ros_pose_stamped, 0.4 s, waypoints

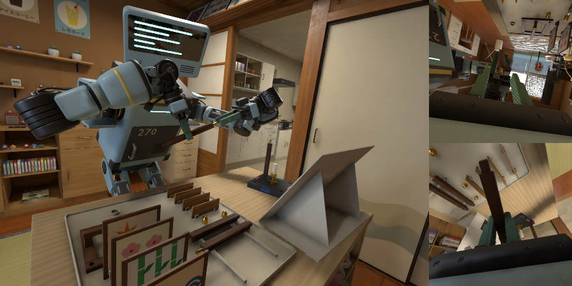R 462 -99 248, 20 37 -91, -87 49 0, 17. L 517 0 305, -45 -79 -43, 87 -49 -1, 40. Base. Camera 957 -531 360, -64 74 -19, 74 67 9
right_pose: {position: {x: 0.4623, y: -0.0989, z: 0.2479}, orientation: {x: -0.493, y: 0.843, z: 0.109, w: 0.184}}
right_gripper: {position: 0.0172}
left_pose: {position: {x: 0.5169, y: 0.0000, z: 0.3049}, orientation: {x: 0.728, y: 0.427, z: -0.465, w: 0.267}}
left_gripper: {position: 0.0405}
base: {forward: 0.0000, left: 0.0000, turn_left: 0.000}

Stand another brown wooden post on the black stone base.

right_pose: {position: {x: 0.4622, y: -0.0980, z: 0.2476}, orientation: {x: -0.496, y: 0.841, z: 0.111, w: 0.183}}
right_gripper: {position: 0.0002}
left_pose: {position: {x: 0.4934, y: -0.0390, z: 0.2787}, orientation: {x: 0.723, y: 0.429, z: -0.465, w: 0.279}}
base: {forward: 0.0000, left: -0.0001, turn_left: 0.000}
